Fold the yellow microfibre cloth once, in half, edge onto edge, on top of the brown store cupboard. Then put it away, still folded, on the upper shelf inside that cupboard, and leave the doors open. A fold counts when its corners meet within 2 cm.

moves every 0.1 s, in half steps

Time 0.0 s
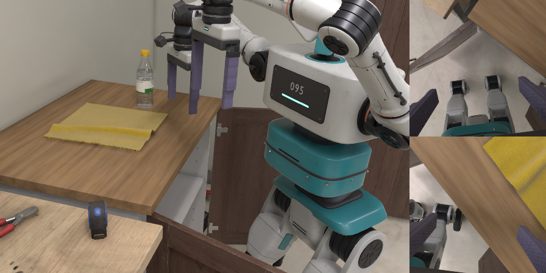C525 R489617551500600500448500586128e512554623 L509585484500600500448500586128e566531436

R500500500500500500460
R491502496500504500460 L511496490
R478506487502512499460 L525492474
R461508477501520497500 L537486459
R449512470501526497460 L548484449
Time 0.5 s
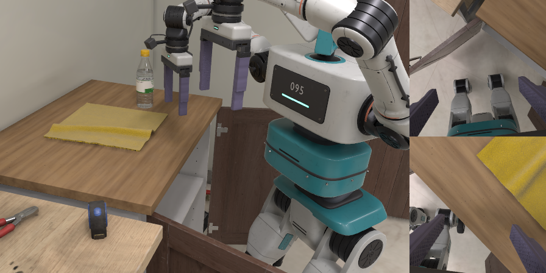C525 R483618547502600501458500591094e510549618 L516582477500600500448500586128e570530431

R442516469501530497460 L555482445e552492449
R438518466500532496460 L559480441e559492448
R439520464500532496475 L564478436e562498446
R439522464501532497500 L565478433
R440526466501532497500 L567478432
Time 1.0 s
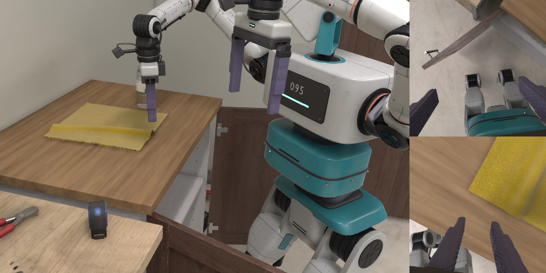C525 R467624538507600501487499599040e501541602 L533577460499600500448499586128e587529415

R438530466498532496500 L568478432
R443536468498532496500 L567478432e567514459
R451544471499528498500 L564478436e565514465
R465546480499520498500e468530476 L561478440e558518468
R483540488498512501500e477532494 L555480445e552518474
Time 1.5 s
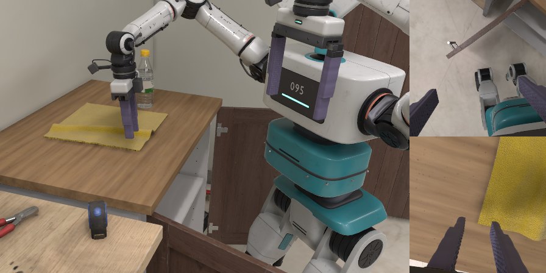C525 R454635530511599499512499599040e491544588 L551571443499600501448499586128e606534404

R494526496e490518503 L547484451
R499510498 L542486459e542510490
R500502500500500500500 L528490472e534502496
L512496489e514498502
hold
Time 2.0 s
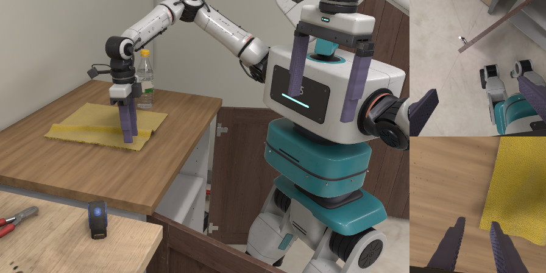C525 R454637530510599499513500599040e489547588 L559569435500600500448500586128e616537401

hold
R501502502
R509516509
R514530515
R514540513
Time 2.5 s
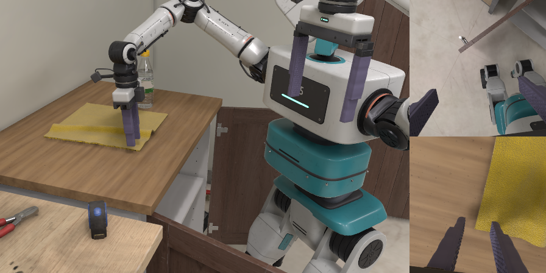C525 R456642532510599499513500599040e490548590 L559569435500600500448500586128e616536401

R510544506
R506538504500502500500
R504526503
R503514501
hold
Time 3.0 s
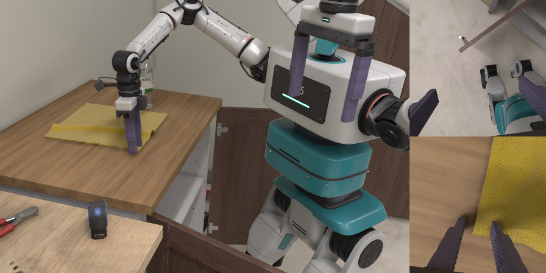C525 R457647533509600499514500599041e489550590 L559569435500600500448500586128e616536401

hold
R502510504499500498484
R503506505497500499469
R504506507
R503506510499500498460
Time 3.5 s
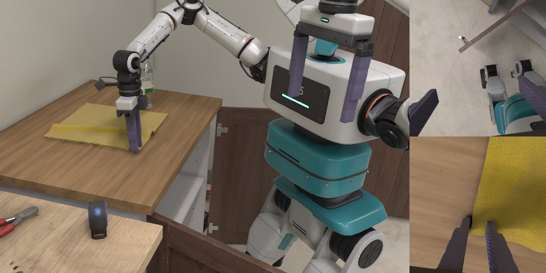C525 R457647534509600499514500599015e489550591 L559569435500600500448500586128e616537401

hold
R501506502
hold
R499504503
R501486506504500498500
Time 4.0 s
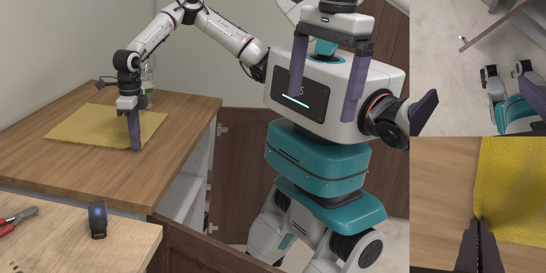C525 R457647534510600499514500599003e489550592 L559569435500600500448500586128e616536401

R504462512507500496500
R506438526509500495500
R512424546512502496500
R515426564513502495500
R518436576512502494500
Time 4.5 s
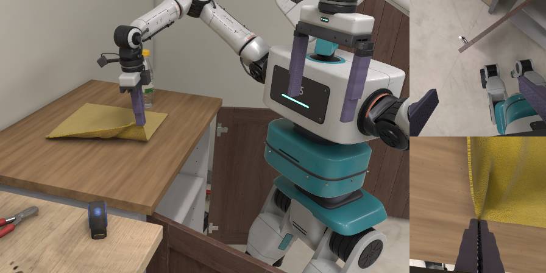C525 R460629546513599508515491598003e495544597 L559569435500600500448500586128e616536401

R520448584512502494500
R524458591513500495500
R524470596513500495500
R523480598512502494500
R525492602514502493500
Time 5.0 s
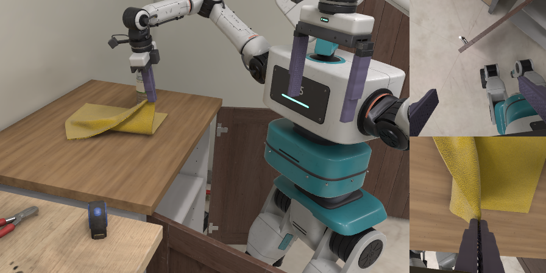C525 R466620571517597517516480597003e505547613 L559569435500600500448500586128e616536401

R527504601515502495500e535522547
R525520597515502495500e536508536
R522536592515502495500e533494521
R518552576515502495500e517498512
R514560558515502495500e501508506
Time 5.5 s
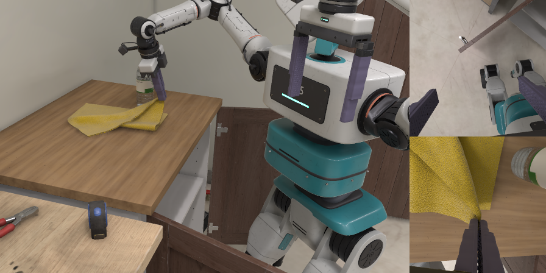C525 R471630595522593528516468593003e513550622 L559568435500600500448500586128e616536401

R508556534512500496500
R505544513508500498500
R502524504
R501508502502500499500
R498500501
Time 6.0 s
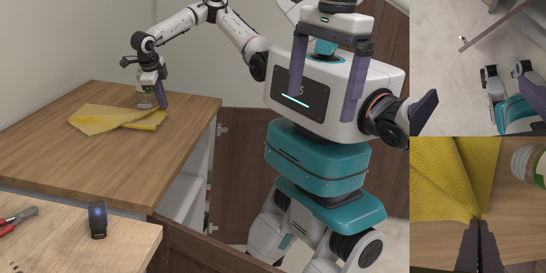C525 R472637598524591533516463591003e511553622 L559569435500600500448500586128e616536401

hold
hold
R505506515
R511514530
R511524530
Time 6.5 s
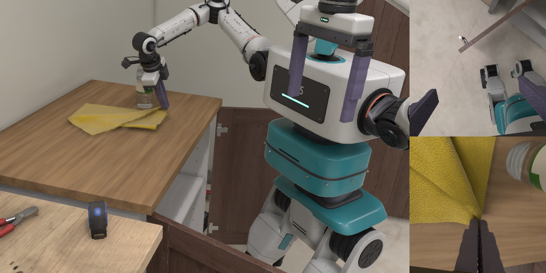C525 R473640602524591533516463592003e513554624 L559569435500600500448500586128e616536401

R508528525
R505518513
R500506504
hold
hold
R500500500500500500522
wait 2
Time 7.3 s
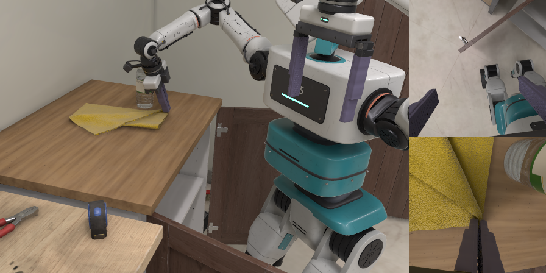C525 R474643605524591533516463591003e514554625 L559569435500600500448500586128e616536401

hold
hold
hold
R500496500
R496478497498492505500
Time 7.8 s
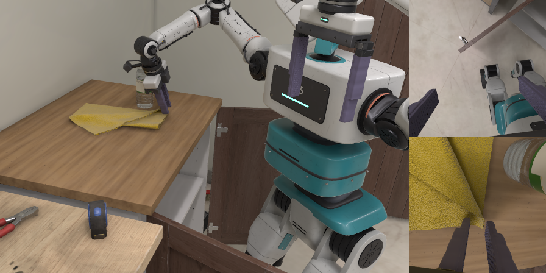C525 R474642605523591533515463592025e514554625 L559569435500600500448500586128e616536401

R489458492495484512500
R476450479493478517500
R462454465490474521515
R448468455490472521500
R438478449488470520500
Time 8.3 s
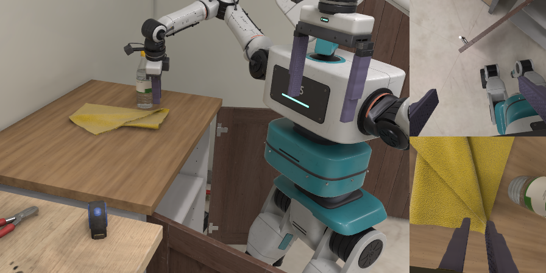C525 R464631596499596528499472596025e520550626 L559569435500600500448500586128e616536401

R435488443488470520500
R432494441486472521500
R432500442483472520500e482522500
R433502444483474520500
R439502446483474520500
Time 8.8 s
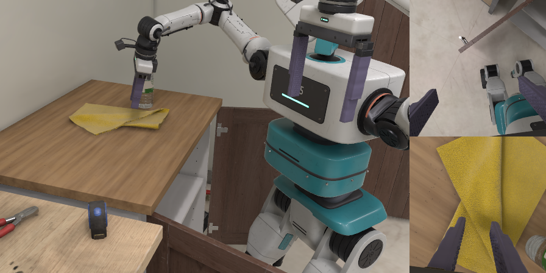C525 R446630580477597511477484596040e515556626 L559569435500600500448500586128e616536401

R440504448481472521500
R440508448480472519500
R441510449480474517500
R444514452480476517500
R448514455480478514500
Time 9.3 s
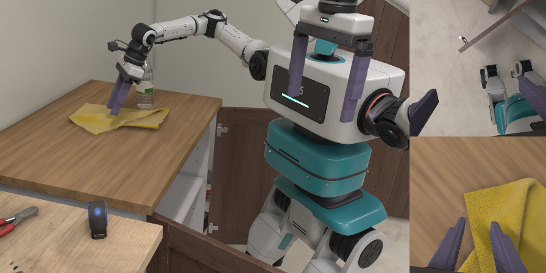C525 R430633566462591485455496589040e511568628 L559569435500600500448500586128e616536401

R456514462483482511500
R468516473488488508500
R482510487
hold
hold
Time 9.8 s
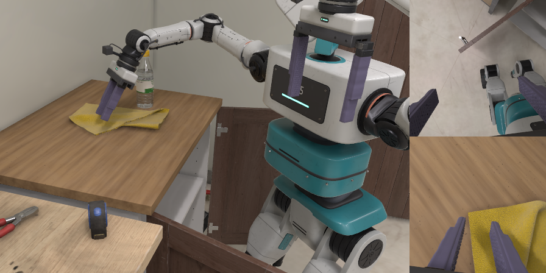C525 R425635561459588476449500586040e508571627 L559569435500600500448500586128e616536401

hold
R493520490500498500500
R485538479500496500500
R482546478
R482542482498498501500
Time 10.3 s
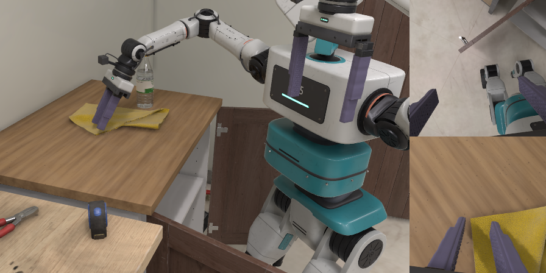C525 R421643557460588475447500585040e504566623 L559569435500600500448500586128e616536401

R485534488
R489524492500500500485
R494512496500500500500
R497506504500500500469
R496506506
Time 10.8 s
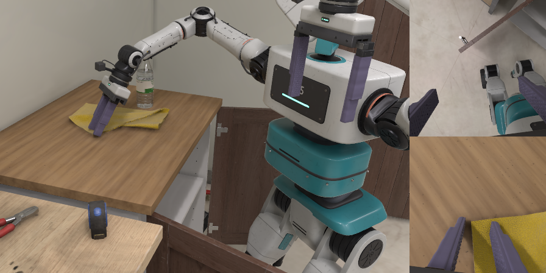C525 R419646556459588475447499585029e501565619 L559569435500600500448500586128e616536401

R497508508499500498461
R500506504499500498500
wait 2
R502504504
R505490509502508499500
R505472518504516498500
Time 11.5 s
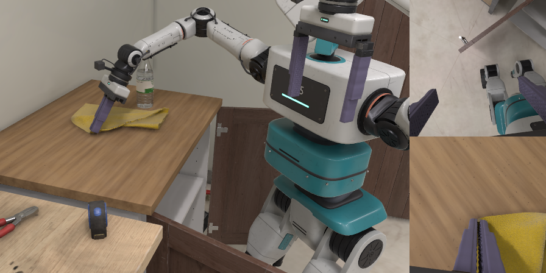C525 R419645558459588476449499586004e502565620 L559569435500600500448500586128e616536401

R498450537506522499500
R491440561508528498500
R482446579508530498500
R476454589508526498500
R471464593508524498500
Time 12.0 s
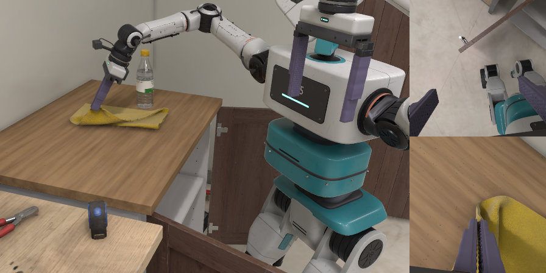C525 R415631575456589491470495595004e506562623 L559569435500600500448500586128e616536401

R468474595505524497500
R464484597505524497500
R464494597508524498500
R460506594508526498500
R458516589508528498500
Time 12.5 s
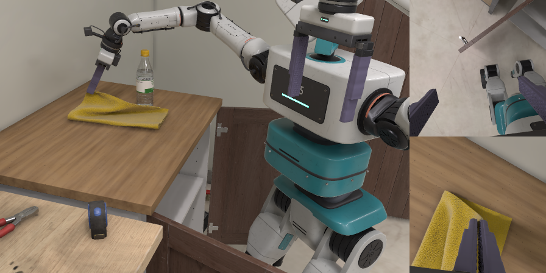C525 R405628601459591506492490599004e504560620 L559569435500600500448500586128e616536401

R459530575508528498500
R465540558507530496500
R474540533505524497500
R484530513504516500500
R493516504503508501500
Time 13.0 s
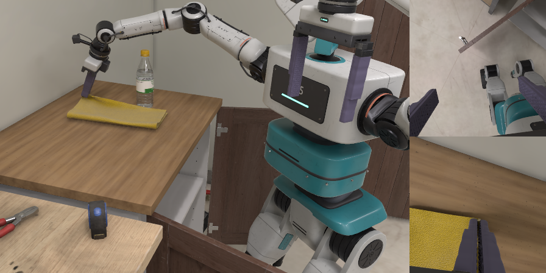C525 R397637614464591520515484598004e494560609 L559569435500600500448500586128e616536401

hold
hold
R502500499500502500500
hold
R500500500
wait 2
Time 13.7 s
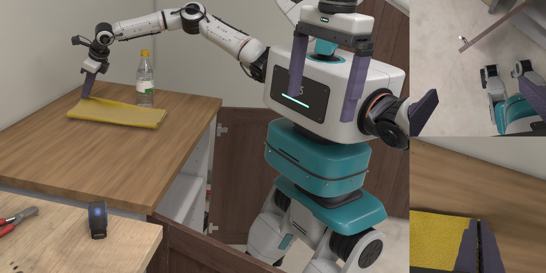C525 R397638614465591521516484597004e493560608 L559569435500600500448500586128e616536401

R506510499
R513522500
R512526501
R507524501500500500520
R504514500
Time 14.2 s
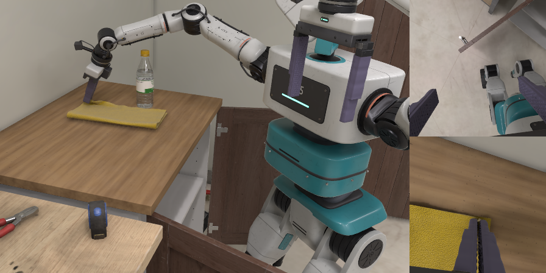C525 R399643614464591521516484597004e495561610 L559569435500600500448500586128e616536401

hold
hold
hold
hold
R500496500499502498500
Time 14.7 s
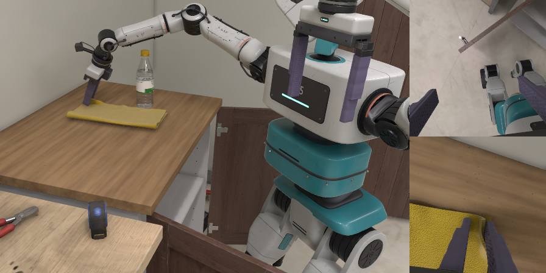C525 R399643614464591521516484597024e495561611 L559569435500600500448500586128e616536401

R504476498497516495500
R511454495494532492500
R527446486492548488500
R543452478489556488528
R554468470487560488500
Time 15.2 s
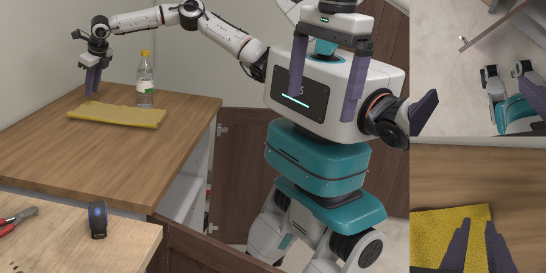C525 R405633611480595524547488588024e492556603 L559569435500600500448500586128e616536401

R565484469486562489500
R567496468484560490500
R564506467482560491500
R563516470481560494500e520502530
R562522471480560497500
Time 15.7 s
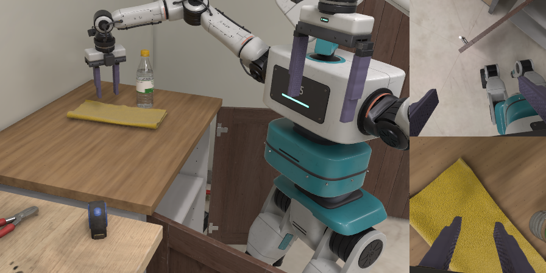C525 R422632603499599515587494549052e496553606 L559569435500600500448500586128e616536401

R560526472481560498500
R555530472482560500500
R552534474481558503500
R549534477482554505500
R537532481487540502500
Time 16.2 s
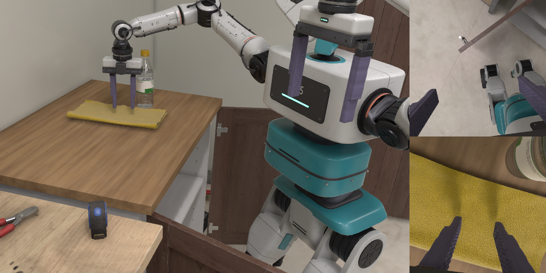C525 R437641596500600497600500496052e507557621 L559569435500600500448500586128e616536401

R526530485492526502500
R513526491496514500500
R504522498
R498516501500500500500
R502508499
